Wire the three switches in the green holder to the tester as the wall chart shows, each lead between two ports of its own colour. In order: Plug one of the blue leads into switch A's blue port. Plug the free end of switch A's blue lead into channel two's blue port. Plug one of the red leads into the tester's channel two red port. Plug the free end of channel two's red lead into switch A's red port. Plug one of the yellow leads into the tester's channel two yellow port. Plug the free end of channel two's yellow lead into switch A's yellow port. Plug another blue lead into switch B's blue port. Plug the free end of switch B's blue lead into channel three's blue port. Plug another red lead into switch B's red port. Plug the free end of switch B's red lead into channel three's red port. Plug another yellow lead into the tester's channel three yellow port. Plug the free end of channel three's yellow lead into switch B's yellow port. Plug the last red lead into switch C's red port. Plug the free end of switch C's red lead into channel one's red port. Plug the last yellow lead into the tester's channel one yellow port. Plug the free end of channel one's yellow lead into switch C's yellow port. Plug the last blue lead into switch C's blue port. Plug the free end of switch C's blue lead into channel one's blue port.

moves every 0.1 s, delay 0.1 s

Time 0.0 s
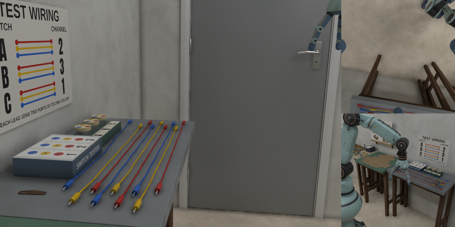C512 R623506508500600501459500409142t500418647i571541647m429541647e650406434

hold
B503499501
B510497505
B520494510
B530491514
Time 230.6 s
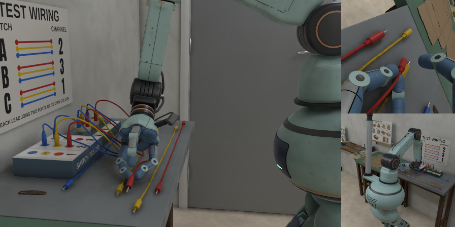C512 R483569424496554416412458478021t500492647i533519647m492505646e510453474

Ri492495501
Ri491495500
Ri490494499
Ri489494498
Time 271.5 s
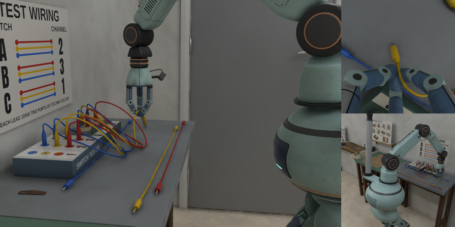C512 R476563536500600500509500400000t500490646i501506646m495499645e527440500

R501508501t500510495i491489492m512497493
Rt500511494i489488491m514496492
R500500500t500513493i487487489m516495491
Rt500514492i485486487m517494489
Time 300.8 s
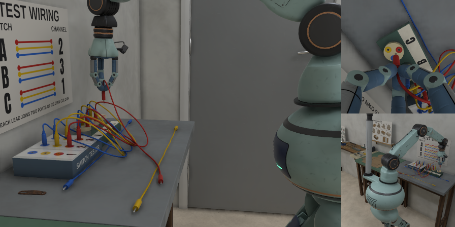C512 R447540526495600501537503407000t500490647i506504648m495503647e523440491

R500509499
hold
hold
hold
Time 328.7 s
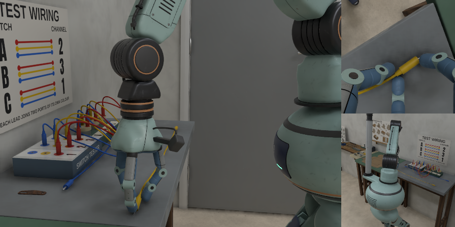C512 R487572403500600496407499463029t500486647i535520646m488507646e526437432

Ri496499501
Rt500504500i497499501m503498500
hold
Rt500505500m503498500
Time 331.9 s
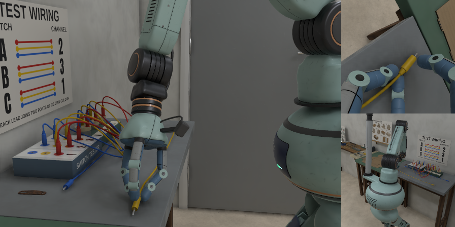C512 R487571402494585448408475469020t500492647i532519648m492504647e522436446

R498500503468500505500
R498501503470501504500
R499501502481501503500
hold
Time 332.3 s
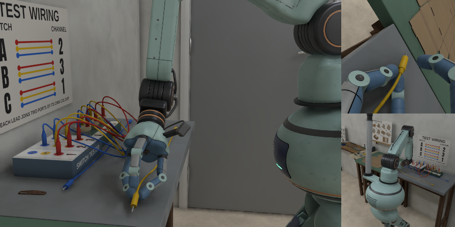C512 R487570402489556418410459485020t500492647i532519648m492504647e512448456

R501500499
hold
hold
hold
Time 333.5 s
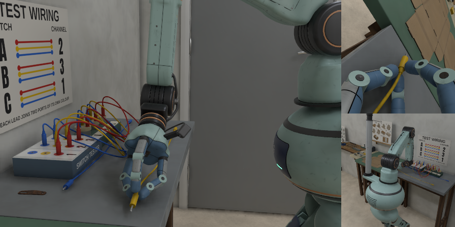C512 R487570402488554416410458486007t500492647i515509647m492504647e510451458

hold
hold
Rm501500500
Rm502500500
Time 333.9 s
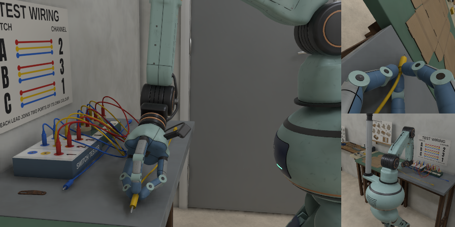C512 R487570402488554416410458486005t500492647i512507647m492504647e510451458

hold
Rm503499499
hold
Ri498500499m502499498
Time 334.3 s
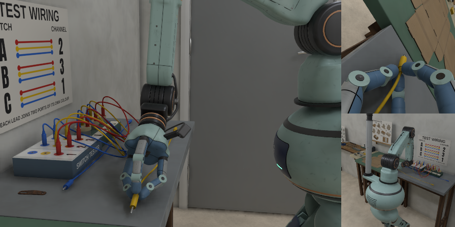C512 R487570402488554416410458486004t500492647i513507647m493504647e510451458

Ri497500498
hold
Ri497499498m500500499
R500499500i501500500m499500500
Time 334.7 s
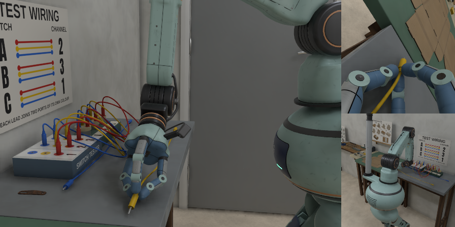C512 R487570402488554416410458486003t500492647i511507646m494504646e510451458

R500491500502500500500t500505498i495497498m505497498
R500481501505500499500t500508496i491494495m510495495
R499468502509500499500t500511494i487492493m513493492
R497457504512500499500t500509495i489493494m511494493
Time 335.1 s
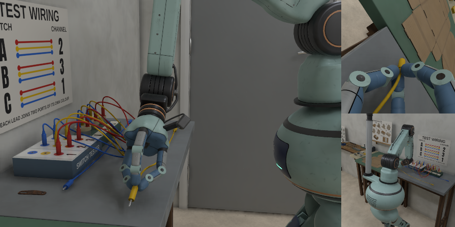C512 R486564403489558419410460484001t500493646i511506646m494503646e513446457

R493449507517500498500
R488445511521500497500t500510495i488493493m512494493
R479444515523500498500t500511494i486492492m513493491
R470447518524500498500
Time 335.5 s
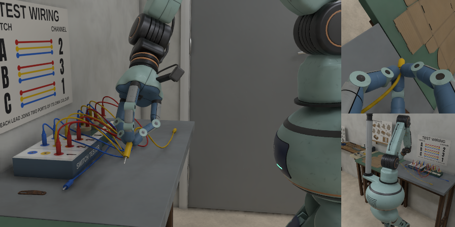C512 R483542407490577437409468474000t500494646i510506646m495503645e533423456

R461455522524500498500
R455465526524501498500
R451476530521501498500
R448486533519501498500
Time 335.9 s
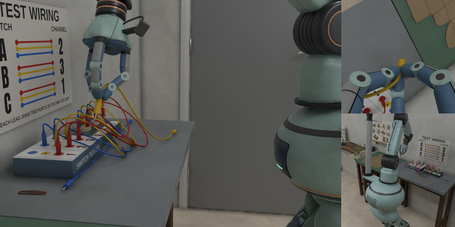C512 R466525418492594466408480466000t500494646i510506646m495502645e542417455

R447497535517501498500
R447506535516501499500
R451520533514500499500
R455534530512500499500
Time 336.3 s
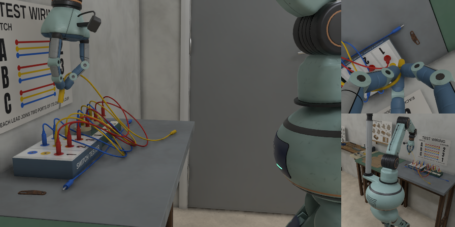C512 R444524433494599489407491463000t500494646i510506646m495502645e529427454

R465542523510501500500
R479545514506500500500
R491539505503500500500
R497529501
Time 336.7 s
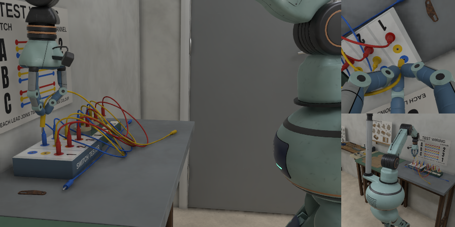C512 R431541442496600500407496463000t500494646i510507646m495502645e514444453

R499517500
hold
hold
hold
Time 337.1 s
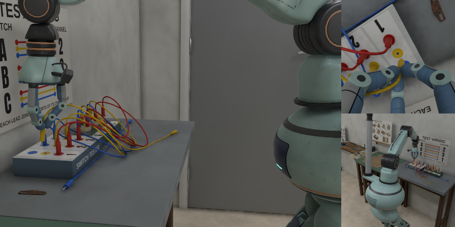C512 R431547442496600501407496463000t500494646i510506646m495502645e512449453

hold
R503505502
R506509504
R505509503
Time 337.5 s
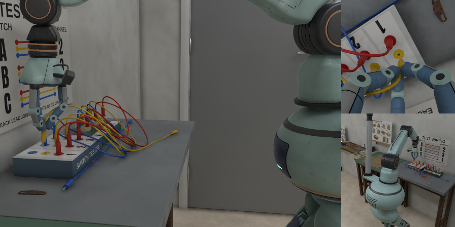C512 R432548442496600501407496463000t500494646i510506646m495502645e512448453

R502506500
R501504499
hold
hold
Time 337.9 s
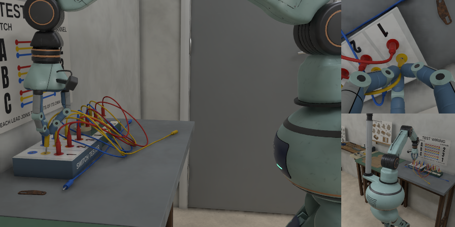C512 R433551442496600501407496463000t500494646i510506646m495502645e512448453

hold
R498501501
hold
R498502501
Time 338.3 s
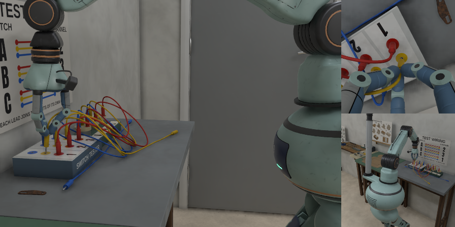C512 R432551443496600501407496463000t500494646i510506646m495502645e512449453

R498502501
R498503501
R499503500
R499503500
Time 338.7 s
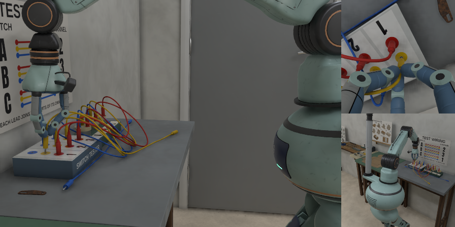C512 R432552443496600501407496463000t500494646i510506646m495502645e511450453

R498502500
R498503500
R498504500
R499506499
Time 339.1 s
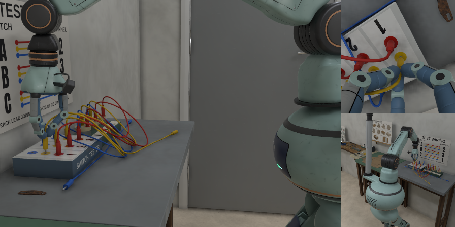C512 R431552443496600501407496463000t500495646i511506646m495502645e511451453

R500508499
R499510500
R499512501
hold
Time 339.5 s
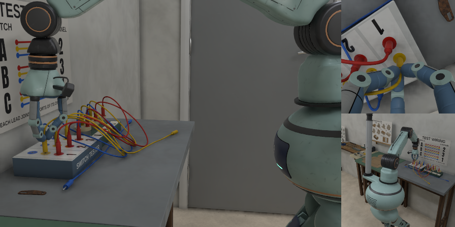C512 R430554443495600501407496463000t500495646i511507646m495502644e510452453

R500507500
hold
hold
R499501500500500500500
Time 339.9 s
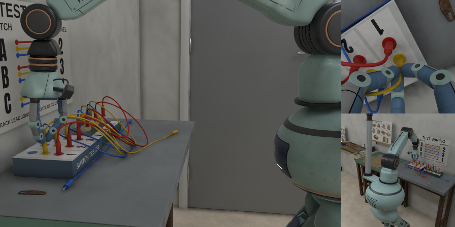C512 R430555443495600501407496463000t500495646i511507646m495502644e509453453

hold
hold
hold
R500500500
hold
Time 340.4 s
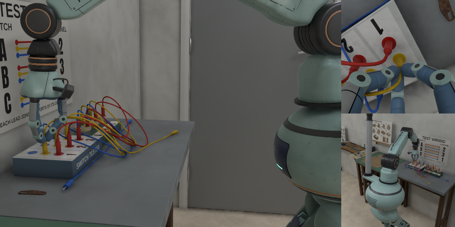C512 R430555443495600501407496463000t500494646i511506646m495502645e510453453

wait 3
R500502500t500508495i488493493m510495494
R500505500t500499498i495497497m501500498
R500506500t500490500i503502500m491506501
R500506500t500486501i506504501m488509502
Rt500486502i507504501m487510503
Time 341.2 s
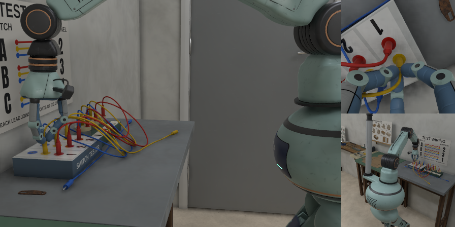C512 R430555443495600501407496463002t500492645i511506645m494502644e509453453

Rt500493501i507503501m493505502
Rt500499501i503501501
Rt500501500i501500500
R500499500i499500500
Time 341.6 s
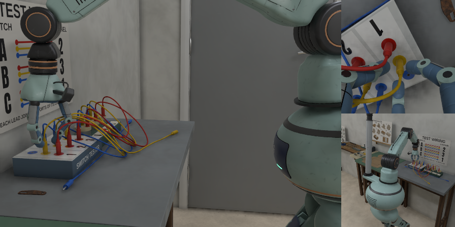C512 R430556443495600501407496463025t500480647i519510647m482511647e509453453

R500498500
R500494500
R500490500
R501482501
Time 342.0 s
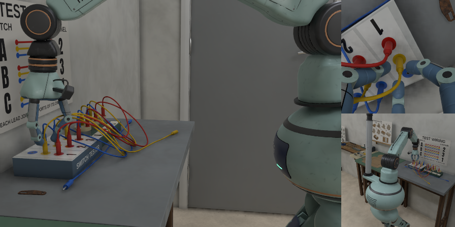C512 R430555443495600501407496463024t500480647i518510647m482511647e510453453

R502471501501499499500
R506459506501497499500
R514451513500495499500
R524454524500492499500
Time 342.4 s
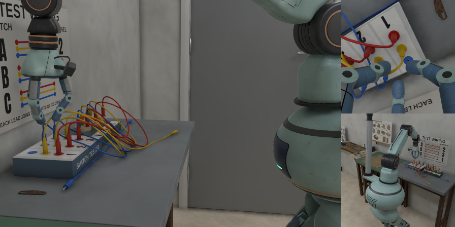C512 R431543444496600502408497461024t500480647i518510647m482511647e513446454

R533468536501489498500
R540483544501487498500
R545493548501486498500
R546499548501487497500
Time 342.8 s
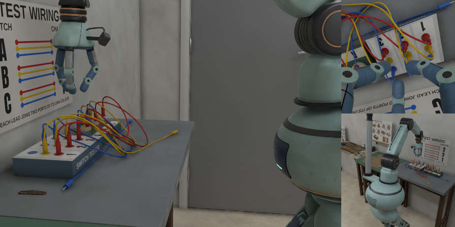C512 R447528460497600501416498445024t500480647i517510647m482511647e526430461

R546502548501488497500
R545505547501488498500
R544508547501488498500
R545511548502488498500
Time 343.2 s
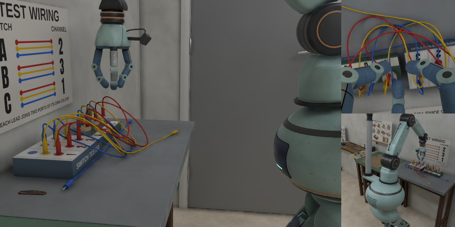C512 R467530481499600502428500431024t500480647i517510647m482511647e538420469

R545513545502489498500
R544518544501490498500
R542524544501490498500
R538532541502491498500
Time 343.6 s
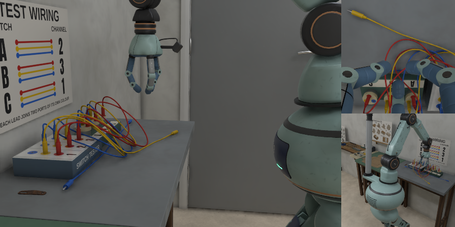C512 R486537501500600503440502420024t500480647i517510647m482511647e545415475

R534541536502492498500
R528546529501493498500
R518545522501496499500
R510539514501498500500
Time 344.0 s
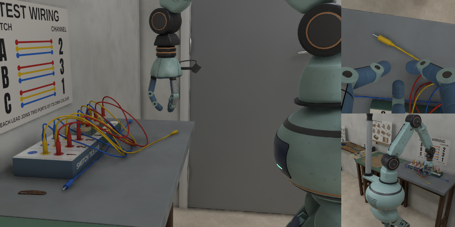C512 R500554515502600504450504414024t500480647i517510647m482511647e542419485

R504528505501499500500
R501516500
R500506499
hold
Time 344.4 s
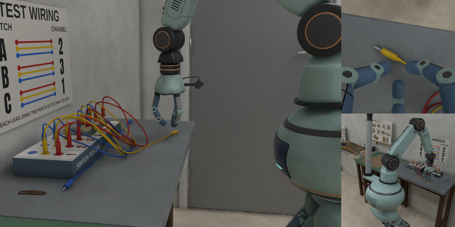C512 R501564517502600505451505413024t500480647i517510647m482511647e536426490

hold
Rt500495499i497498500m503498500
hold
Rt500494500
Rt500492501i496498500m504497500
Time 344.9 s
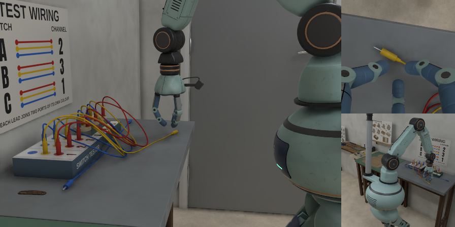C512 R501564517502600505451505413024t500477646i516509647m484509647e536426490

Rt500491501i497498500
Rt500492501
Rt500492500
Rt500492500
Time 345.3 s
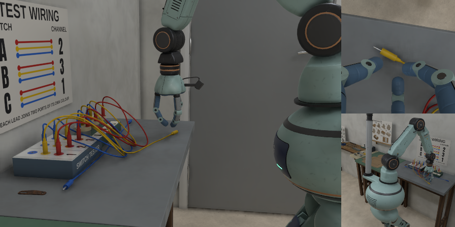C512 R501564517502600505451505413025t500467647i512507647m488507647e536426490

Rt500492500
Rt500492500
Rt500495500
hold
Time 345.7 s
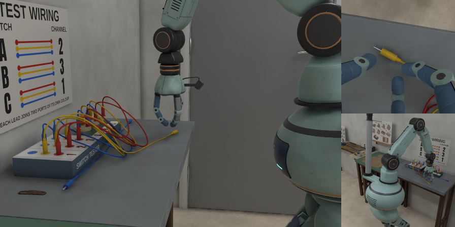C512 R501564517502600505451505413030t500458647i512507647m488507647e536426490

R500502500
R501509500
R501515499
R501515499
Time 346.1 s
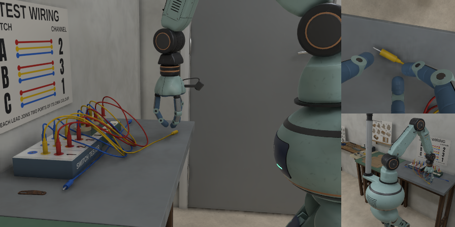C512 R502566517502600505451505413032t500455647i512507647m488507647e535427491

R501512499
R500508500500500500500
R500505501
hold
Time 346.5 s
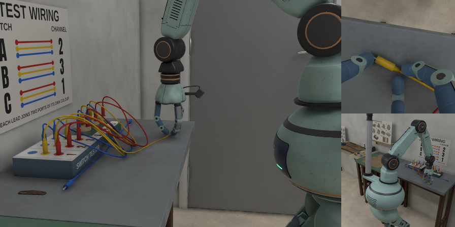C512 R502571517502600505451505413032t500455647i512507647m488507647e532431492

hold
hold
Ri497498500m503498500
hold
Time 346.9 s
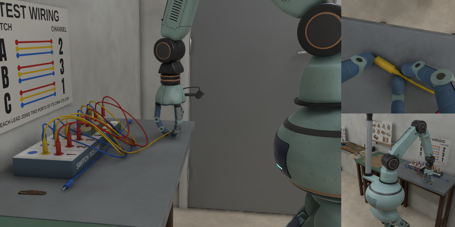C512 R502572517502600505451505413032t500455647i512507647m488507647e531431493

Ri497498500m504498500
Ri497498500m503498500
hold
hold
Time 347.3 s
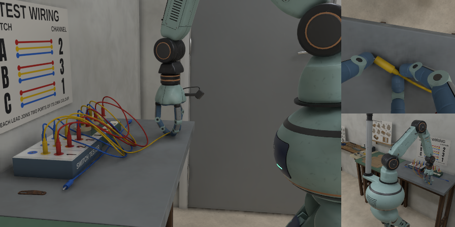C512 R502572517502600505451505413028t500455647i509505647m491505647e531431493

hold
Rm502500499
Rt500500499
hold
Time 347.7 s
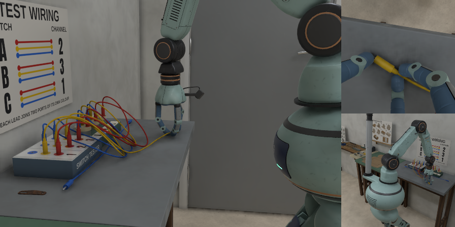C512 R502572517502600505451505413027t500455647i509505647m491504648e532431493

Rt500501499
Rt500500501
R500500500501500499500
R500499499507500495500
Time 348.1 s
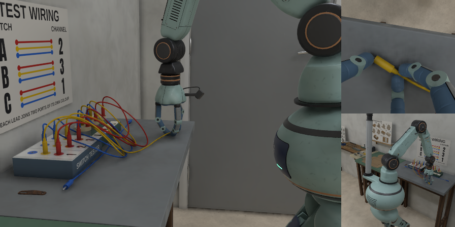C512 R502572517502600505451505413027t500455646i509505647m491504647e531431493

R500498498514500491500
R499497497519500490500
R499497498524500487500
R498497499527500485500
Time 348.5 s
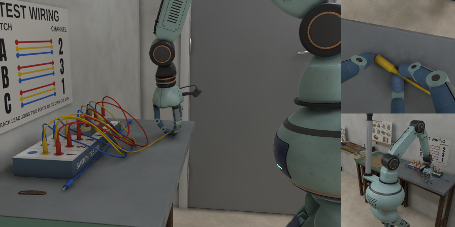C512 R502571517513597522453525416027t500455647i509504647m491504647e528432486

R497498499529500484500
R498498497529500485500
R498499496530500484500
R499500496528500485500
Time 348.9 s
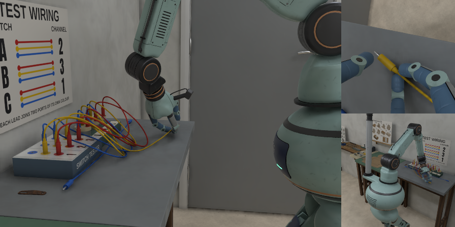C512 R502569517532575557463566434027t500455647i509504647m492504647e516442475

R500501497517500490500
hold
R501500500501500499500
hold
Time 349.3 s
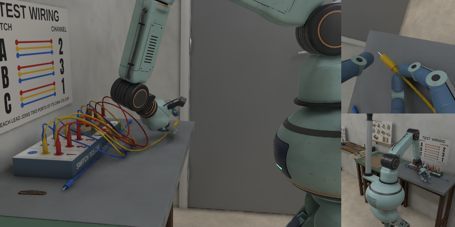C512 R502568517542553574474585454027t500455647i509504647m492504647e508455469

R500501500
hold
hold
hold
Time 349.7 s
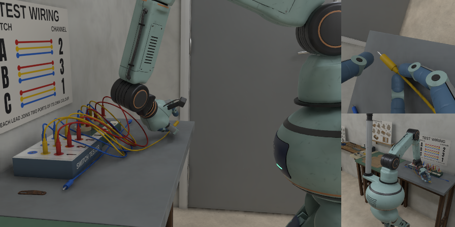C512 R502568517542553574474585454027t500455647i509504647m492504647e508455469

Rt500516500
Rt500512502
Rt500512502
Rt500513500
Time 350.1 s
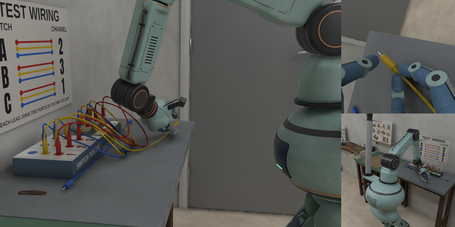C512 R502569517542553574474585454020t500466648i509504647m492504647e508455469

Rt500516498
Rt500516497
Rt500510498
hold
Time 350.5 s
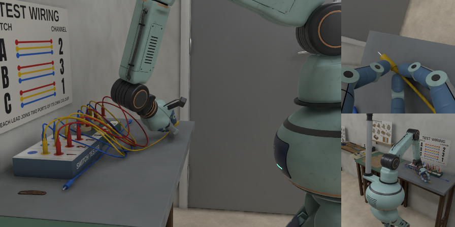C512 R502569517542553574474585454009t500482647i509504647m492504647e508455469

hold
hold
Rt500506500
hold
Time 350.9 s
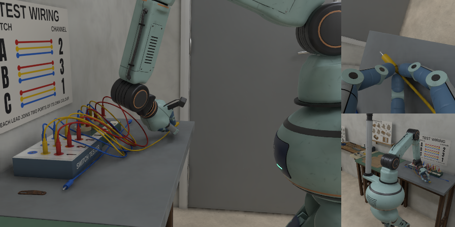C512 R502569517542553574474585454006t500486646i509504647m492504647e508455469

hold
hold
hold
hold
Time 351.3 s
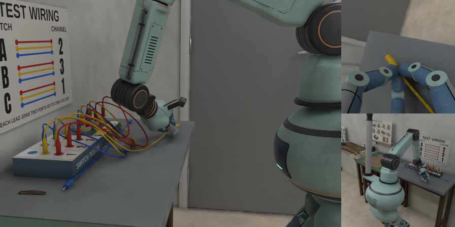C512 R502569517542553574474585454002t500492646i509504647m491504647e508455469

hold
hold
hold
hold
